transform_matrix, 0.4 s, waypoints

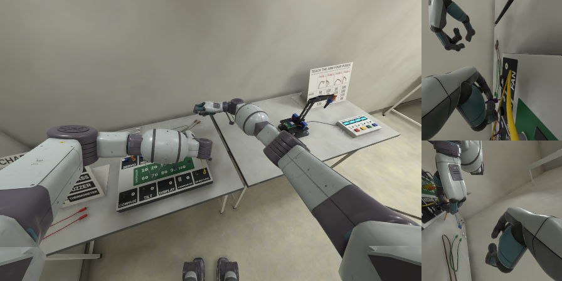R 841 86 150, 27 78 -57, -32 63 71, 5, tips 24 40 133, 27 77 136, 9 54 93. L 647 197 78, 8 81 -58, -100 3 -8, 0, tips 25 -44 133, 28 -70 136, 9 -56 78. Base. Head 0 51. Camera 134 0 740, 63 0 -78, 0 -100 0
right matrix: -0.908 -0.316 0.274 0.841 0.015 0.628 0.778 0.086 -0.418 0.711 -0.566 0.150; gripper: 0.005; thumb: 0.024 0.040 0.133; index: 0.027 0.077 0.136; middle: 0.009 0.054 0.093
left matrix: 0.048 -0.996 0.077 0.647 -0.587 0.035 0.809 0.197 -0.808 -0.084 -0.583 0.078; gripper: 0.000; thumb: 0.025 -0.044 0.133; index: 0.028 -0.070 0.136; middle: 0.009 -0.056 0.078
base: 0.000 0.000 0.000
head: 0.000 0.888

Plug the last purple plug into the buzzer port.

right matrix: -0.908 -0.316 0.273 0.841 0.015 0.628 0.778 0.086 -0.418 0.711 -0.566 0.150; middle: 0.009 0.054 0.092
left matrix: 0.048 -0.996 0.078 0.647 -0.589 0.035 0.808 0.194 -0.807 -0.085 -0.585 0.071; thumb: 0.026 -0.049 0.131; index: 0.028 -0.065 0.133
head: -0.001 0.885
